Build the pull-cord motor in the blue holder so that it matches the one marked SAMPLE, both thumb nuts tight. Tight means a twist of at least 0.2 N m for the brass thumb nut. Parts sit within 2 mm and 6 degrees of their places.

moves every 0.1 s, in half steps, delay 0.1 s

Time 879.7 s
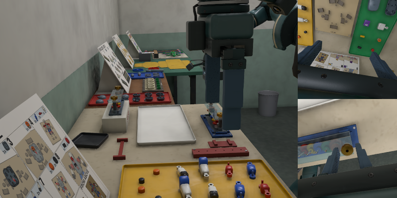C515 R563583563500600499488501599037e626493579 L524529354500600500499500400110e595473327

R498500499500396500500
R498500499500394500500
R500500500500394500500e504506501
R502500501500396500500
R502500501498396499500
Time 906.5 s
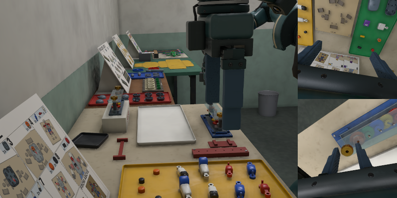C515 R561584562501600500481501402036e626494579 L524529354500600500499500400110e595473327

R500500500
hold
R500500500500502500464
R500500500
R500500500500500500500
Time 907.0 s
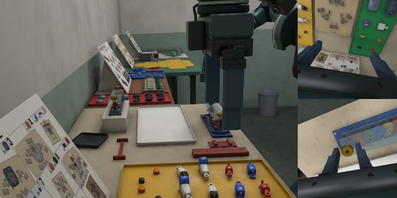C515 R561584562501600501490501401032e626494579 L524529354500600500499500400110e595473327

hold
hold
hold
R500500500500526500500
R500500500500550500500
R500500500500560500500
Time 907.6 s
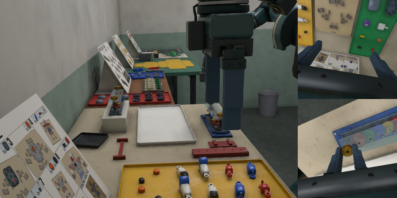C515 R561584562501600500483501402023e626494579 L524529354500600500499500400110e595473327

R500500500500562500500
R500500500500562500500
R500500500500560500500
R500500500500560500500
R500500500500560500500
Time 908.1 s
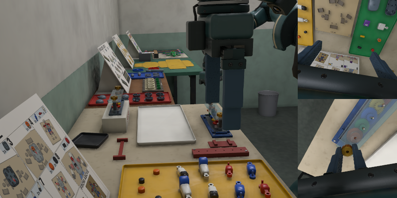C515 R561584562501600500432501426023e626494579 L524529354500600500499500400110e595473327

R500500500500560500500
R500500500500562500500
R500500500500562500500
R500500500500560500500e503506503
R500500500500560500500
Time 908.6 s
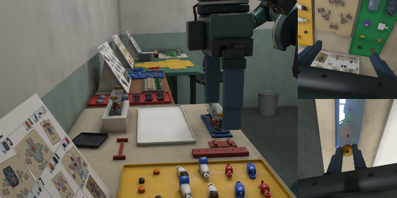C515 R561584563501600500403501475023e626494579 L524529354500600500499500400110e595473327

R500500500500562500500
R500500500500562500500
R500498500500560500500
R500498500500560500500
R500498500500560500500
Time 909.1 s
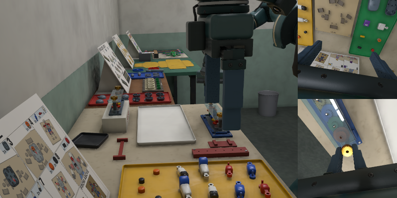C515 R562584563500600499405501531023e626494579 L524529354500600500499500400110e595472327

R500498500500562500500
R498500499500562500500
R498500499500560500500
R500500500500560500500
R500498500500560500500
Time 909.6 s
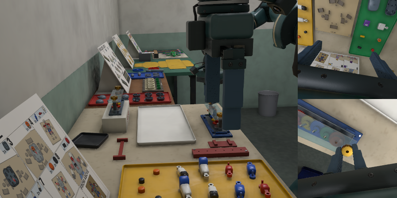C515 R562584563500600499437501578023e626495579 L524529354500600500499500400110e595472327

R500498500500560500500
R500498500500562500500
R500500500500562500500
R500500500500560500500
R500498500500560500500
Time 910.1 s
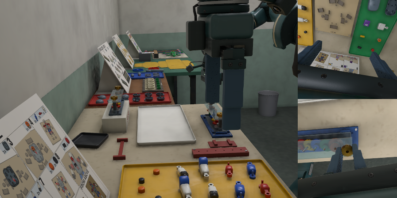C515 R562584563500600499490500599023e626494579 L524529354500600500499500400110e595472327

R500498500500562500500
R500498500500562500500
R500498500500560500500
R500498500500560500500
R500498500500562500500
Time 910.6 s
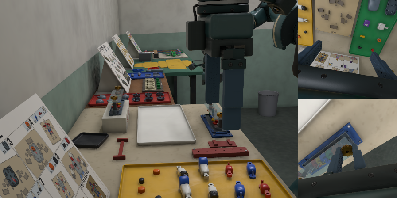C515 R563584562499600500545500589023e626494579 L524529354500600500499500400110e595472327

R500498500500562500500
R500498500500560500500
R500498500500560500500
R500500500500560500500
R500500500500562500500
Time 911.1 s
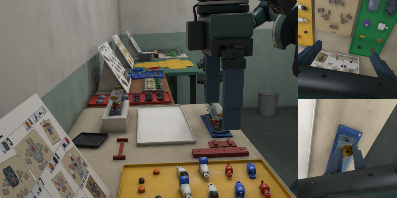C515 R563584562499600500586500551023e626494579 L524529354500600500499500400110e595472327

R500500500500562500500
R500498500500560500500
R501498498500560500500
R501500498500560500500
R500500500500546500500
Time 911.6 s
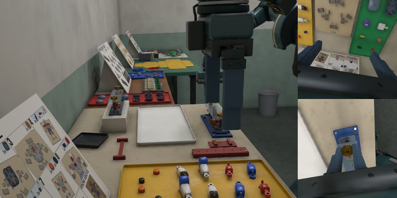C515 R562584561500600501600500497023e625494579 L524529354500600500499500400110e595472327

R498500499500530500500
R500500500500494500500
hold
hold
hold
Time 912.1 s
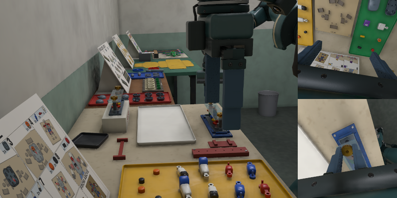C515 R562584561500600501598501480023e625493579 L524529354500600500499500400110e595472327

hold
R500500500500502500500
R500498500500504500500
R500498500500508500500
R500498500500510500500
R500500500500510500500
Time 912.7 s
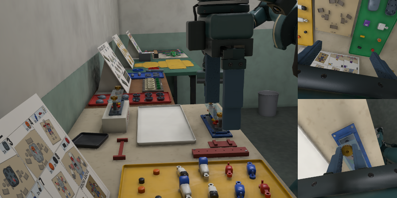C515 R562584561500600501598500478023e625493579 L524529354500600500499500400110e595472327

R500500500500510500500
R500500500500510500500
R500498500500508500500
R500498500500506500500
hold
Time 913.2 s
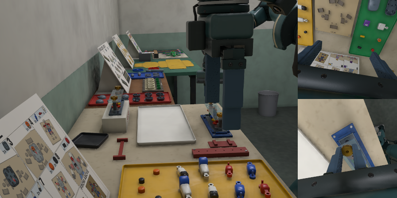C515 R562584561500600501596500471023e625493579 L524529354500600500499500400110e595472327

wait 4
R500498500
hold
hold
R500498500500504500500
R500498500500508500500
R500498500500510500500
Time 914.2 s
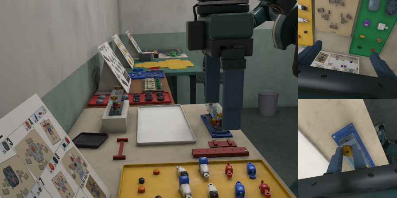C515 R562584561500600501595500470023e625493579 L524529354500600500499500400110e595472327

R500498500500510500500
R500498500500510500500
R500500500500510500500
hold
hold
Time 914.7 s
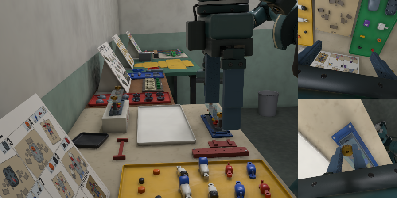C515 R562584561500600501593501463023e625493579 L524529354500600500499500400110e595472327

hold
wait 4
R500498500500506500500
R500500500500508500500
R500500500500510500500
R500498500500510500500
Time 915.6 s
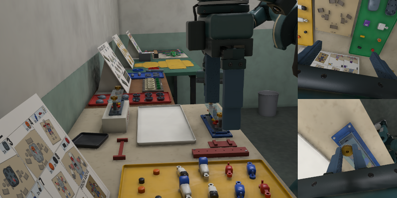C515 R562584561500600501592500460023e625493579 L524529354500600500499500400110e595472327

R500498500500510500500
R500498500500510500500
R499498502500510500500
R499498502500510500500
R500498500500510500500
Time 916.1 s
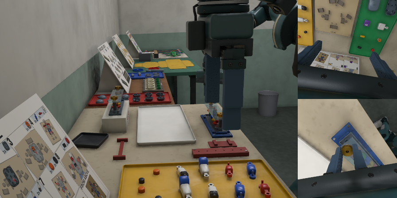C515 R562584561500600501588500453023e625493579 L524529354500600500499500400110e595472327

R500500500500508500500
R500500500500506500500
hold
hold
hold
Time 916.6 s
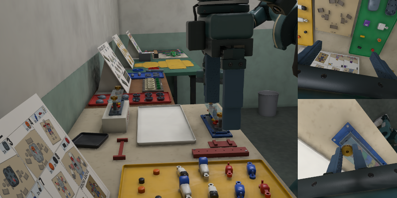C515 R562584561500600501585500448023e625493579 L524529354500600500499500400110e595472327

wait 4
R498498499500516500500
R498498499500532500500
R500498500500538500500
R500500500500536500500
R500500500500532500500
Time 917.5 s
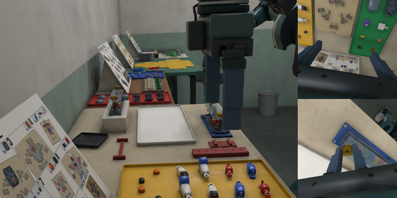C515 R562584561500600501575500433023e625493579 L524529354500600500499500400110e595472327

R500500500500526500500
R500500500500522500500
R500498500500516500500
R500498500500510500500
hold
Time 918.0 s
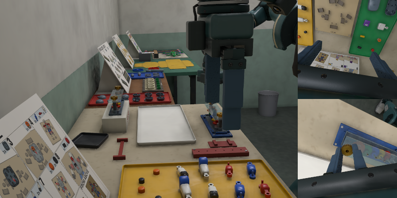C515 R562584561500600501559500419023e625493579 L524529354500600500499500400110e595472327

hold
R500500500501502498515
hold
R500500500500500500500
hold
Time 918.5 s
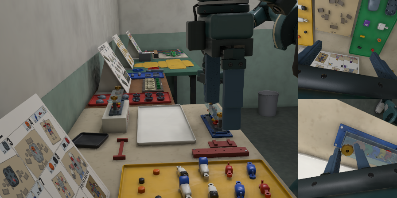C515 R562584561501600501557500418035e625493579 L524529354500600500499500400110e595472327

hold
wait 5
R500494500
R501488498
R501478498
R501472498500498500500
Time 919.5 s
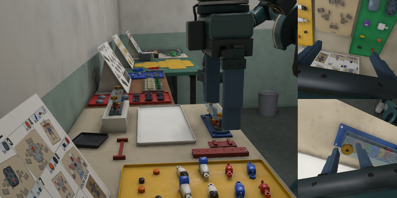C515 R562583561501600501557500418038e626492579 L524529354500600500499500400110e595472327

R502468490500488500500
R502472479500476500500
R499480470500466500500
R500492461500462500500
R500498457500462500500
